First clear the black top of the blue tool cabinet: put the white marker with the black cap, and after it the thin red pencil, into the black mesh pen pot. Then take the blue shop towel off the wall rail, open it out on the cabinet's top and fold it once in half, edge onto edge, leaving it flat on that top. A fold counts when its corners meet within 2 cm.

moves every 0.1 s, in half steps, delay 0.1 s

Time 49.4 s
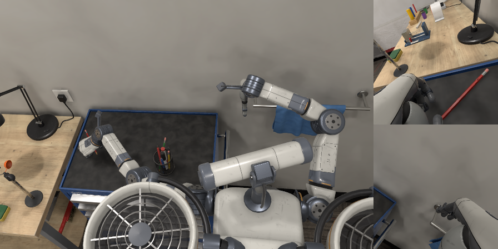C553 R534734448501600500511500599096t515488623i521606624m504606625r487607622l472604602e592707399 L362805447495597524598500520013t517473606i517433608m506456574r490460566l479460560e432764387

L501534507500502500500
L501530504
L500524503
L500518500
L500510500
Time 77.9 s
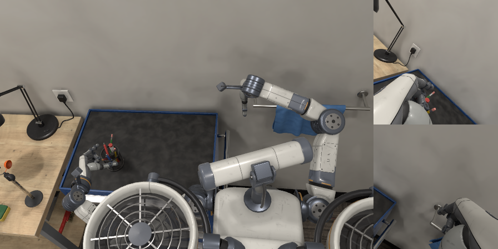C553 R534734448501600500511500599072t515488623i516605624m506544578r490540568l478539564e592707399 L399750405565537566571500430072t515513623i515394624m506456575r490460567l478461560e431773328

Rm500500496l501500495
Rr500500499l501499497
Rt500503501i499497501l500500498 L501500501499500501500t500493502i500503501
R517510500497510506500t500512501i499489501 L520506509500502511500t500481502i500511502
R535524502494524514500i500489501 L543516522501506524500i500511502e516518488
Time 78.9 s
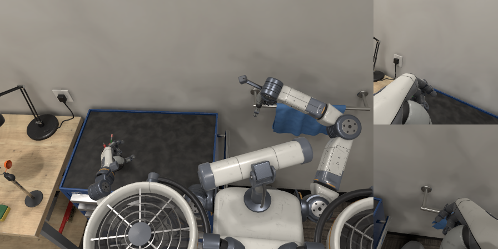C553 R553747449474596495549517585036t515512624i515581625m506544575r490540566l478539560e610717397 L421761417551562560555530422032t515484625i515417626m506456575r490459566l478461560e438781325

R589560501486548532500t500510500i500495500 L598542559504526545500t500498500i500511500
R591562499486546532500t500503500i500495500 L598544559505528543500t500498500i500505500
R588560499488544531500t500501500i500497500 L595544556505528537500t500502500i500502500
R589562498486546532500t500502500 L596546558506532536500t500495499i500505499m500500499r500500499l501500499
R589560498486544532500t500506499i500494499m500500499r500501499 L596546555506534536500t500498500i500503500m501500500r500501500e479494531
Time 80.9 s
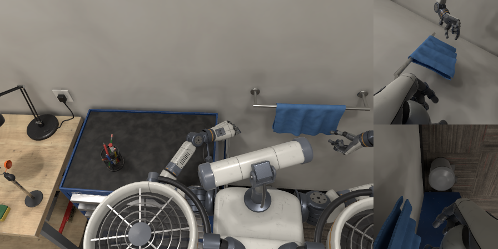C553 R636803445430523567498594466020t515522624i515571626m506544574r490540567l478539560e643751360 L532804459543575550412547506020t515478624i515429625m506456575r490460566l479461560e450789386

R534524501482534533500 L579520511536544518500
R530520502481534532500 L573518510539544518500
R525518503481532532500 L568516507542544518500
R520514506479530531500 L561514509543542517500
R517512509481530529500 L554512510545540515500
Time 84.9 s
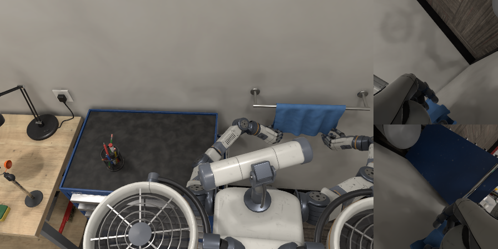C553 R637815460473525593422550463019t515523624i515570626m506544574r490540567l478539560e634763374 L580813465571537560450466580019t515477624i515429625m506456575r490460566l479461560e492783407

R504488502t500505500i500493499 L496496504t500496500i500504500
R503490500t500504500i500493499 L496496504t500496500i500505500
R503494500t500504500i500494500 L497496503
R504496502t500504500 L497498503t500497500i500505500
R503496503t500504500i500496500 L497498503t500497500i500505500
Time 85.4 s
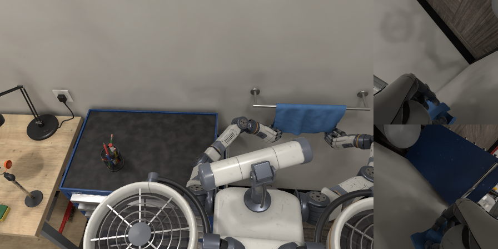C553 R638813460473525593422550463007t515530624i516560626m506544574r490540567l478539560e635762374 L579811466571537560450466580010t515471624i516436625m506456575r490460566l479461560e492782407

R504498502t500504500i501494500 L497498503t500497500i500505500
R504498502t500504500i501494500 L497498503t499497500i500505500
R504496502t500505500i501494500 L497498503t500496500i501505500
R504496502t500505500i501494499 L496498504i501505500
R504498502t500505500i501493499 Lt500496500i501505500
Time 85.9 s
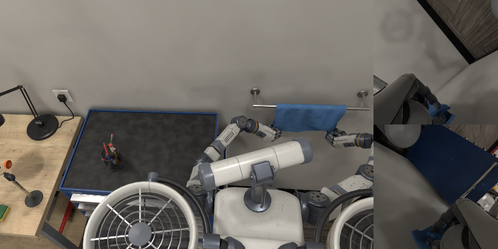C553 R639812460473525593422550463000t516535625i517554626m506544574r490540567l478539560e634761376 L578811467571537560450466580001t515467624i516443626m506456575r490460566l479461560e491782408

Rt500507499i501493498 L499498501t500496500i500505500
Rt500508499 Lt500496500i501505499
Rt500508498i501494498r500500499 Lt500496500i501506499
Rt501519494i503484494m500500497r500500497l501500498 Lt500495500i501506498
Rt502528488i504475488 Lt500494500
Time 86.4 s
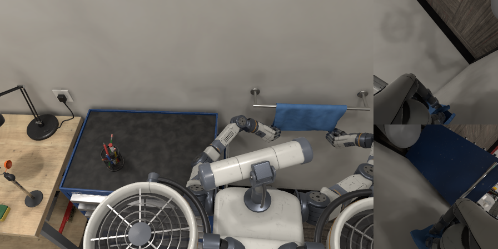C553 R639812461473525593422550463000t517535626i519552626m506544574r490540566l478539559e634761376 L578811467571537560450466580000t515463625i517447626m506456575r490460566l479461560e491781408

Rt502532486i503471485m500500497r500500497l501501497 Lt500493499
Ri499473486m500500497r500500497 Lt500492498i501508498m500500499l500500499
Ri503472485m500500497r500500497l501500497 Lt502483493i503518493m500500497r500500497l500500497
Rm500500497r500500497l500500498 Lt503474488i505527487
Rm500500497r500500497l500500498 Lt503472487i505528486m500500497r500500497
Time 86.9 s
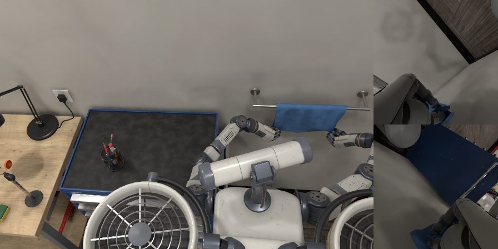C553 R639812461473525593422550463000t513537625i517551626m506544569r490540561l479539555e634761376 L578811467571537560450466580000t515462625i517448626m506456572r490460564l479460558e491781408

Rm500500497l500500498 Lm500500497r500500497l501499498
Rt505530487m500500497r500501497l500501498 Lm500500497l501499498
Rm500500497l500501498 Lm500500497r500500497l501499498
Rm500500497r500501498l500501498 Lm500500497r500500497l500500498
Rm500501498r500501498 Lm500500497l500500498
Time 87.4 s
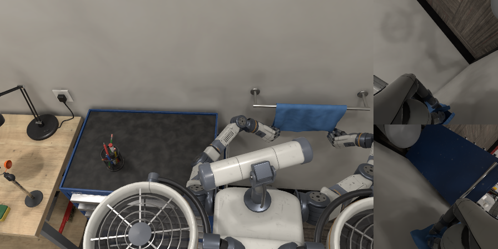C553 R639812461473525593422550463000t513537625i517551626m506544564r490541557l478541552e634761376 L578811467571537560450466580000t515462625i517448626m506456568r490460560l479459555e491781408

Rm500501498l500501499 Lm500500497r500499497l500500498
R500494494497502506500r500501499 L500494494497498497500m500500497l500499498
R498476474492506518500r500502499 L499478476488490490500m500500497l500499498
R496456455486508532500e537476440 L495458457475484482500m500499498r499499499
R494440445483510543500e537470437 L494442448468480478500
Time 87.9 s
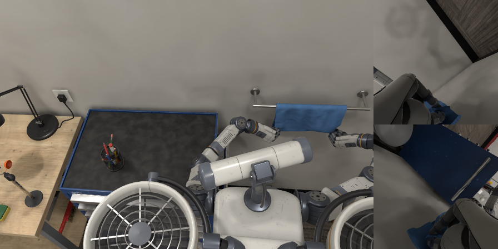C553 R638807456473527593415538464000t512537625i517551626m506545562r490543556l478542551e638759369 L577806462569538561443478579000t515462625i517448626m506456564r490459557l478459552e487785406

R494428445480512549500 L494430445464478474500m500499499r500499499e455520479
R494414445477512552500 L494416448460478472500r500499499
R493400452476510553500 L496404452458478471500
R493390460475506555500 L495392460457478469500r500499499
R495380469473504556500 L495382472456480468500
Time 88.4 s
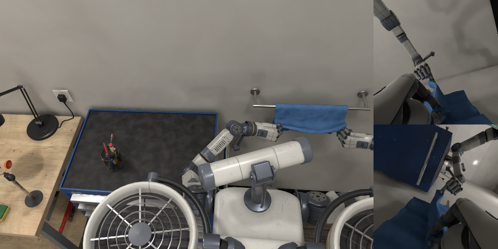C553 R636783442470532590405486473000t511537625i517551625m506545562r490543556l478542551e644750353 L575782449567545560427522565000t514462625i517448626m506455563r490458556l478458551e477788402

R496374479475504555500 L496378482457482469500
R497372489475502552500 L496374490461484471500
R499370496476502550500 L496368496467484474500
R500372500479502548500 L499370501472484477500e513452540
R500370506483502546500i505473486 L501368507477484478500e512440544
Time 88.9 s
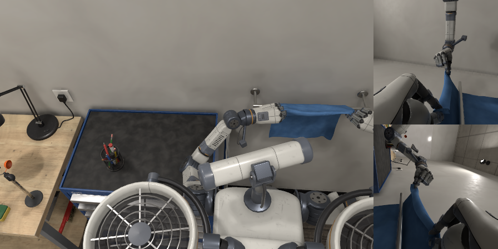C553 R635748440457534584422439485000t510537625i517550625m506545562r490543556l478542551e645744348 L574748447569548555429558540000t513461625i517449626m506455563r490457556l478458551e480780408

R501372510488502545500 L500370511481486480500e507426545
R502372514489502544500 L500370514485486481500e509416541
R502372514490502542500 L498370516486486483500e505408537
R500374514492502541500 L498372516489486483500e498402530
R495376515492500541500 L494376517489484483500e504408521
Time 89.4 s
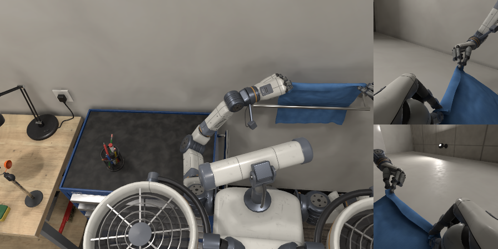C553 R635712444448523582452412494000t509538624i517550625m506545562r490543556l478542551e645741353 L574712451569545557435573521000t513461624i517449626m506455563r490457556l478458551e481757419

R488380517492498541500 L485384517489484483500e501410513
R480388516493498539500e494480522 L476392515492484483500e497424503
R463396516493496537500 L459400515493480484500
R444414517492494530500 L444418514492478486500
R427434519494494522500 L425438516493476487500e483476497
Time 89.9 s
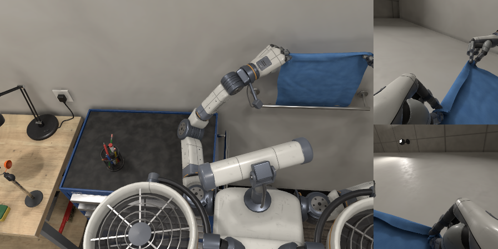C553 R626682449440509579484401499000t508538624i517550625m506545562r490543556l478542551e643736360 L566684456565541564444583503000t512461624i517449626m506455563r490457556l478458551e481737421

R410452522494496517500 L408456519495476491500e470486495
R395472523493496510500 L395476520496474496500
R385490524493496504500 L385490521497474497500
R382506527494496500500 L381506525496474498500
R379518529494496500500 L381518525496476498500
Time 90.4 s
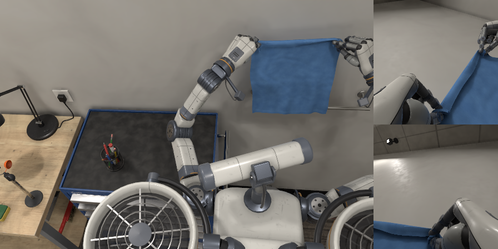C553 R595676456435509575492400505000t508538624i517550625m506545562r490543556l478542551e641735366 L534679463548541577450585486000t512461624i517449626m506455563r490457556l478458551e468737418

R378528531494496500500 L378528528496476498500
R379534532496496498500 L379534529497478500500
R382538532496496498500 L382536530497478500500
R382542535494496497500 L382538530496478498500
R380544537494496497500 L380540531496478498500
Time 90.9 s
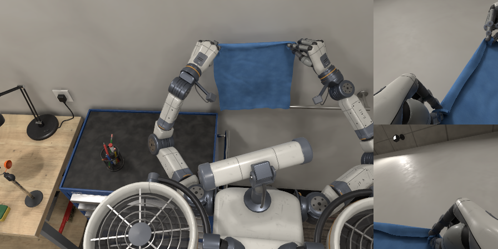C553 R565685465432513572491401509000t508538624i517549625m506545562r490543556l478542551e633737382 L504687471534543584455586474000t512461624i517449626m506455563r490457556l478458551e450747410

R380544537496498498500 L379542532497480500500
R383544537496498498500 L380542534499480499500
R384544538494498497500 L383540534497480497500
R382542538493498498500 L382538535497480497500
R382540538493498498500 L382536535497482497500
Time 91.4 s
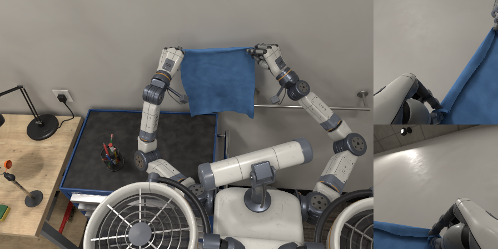C553 R532696474430517569489402514000t508538624i517549625m506545562r490543556l478542551e614742400 L472698482519544587462586465000t512461624i518449625m506455563r490457556l478458551e438754399

R383540539492498497500 L380536534496482496500
R387536538490498496500 L385536532496484496500
R390536535489498494500 L389534531496482496500
R400534531489498494500 L397532528497482494500
R413532527489498494500 L409530523497484494500
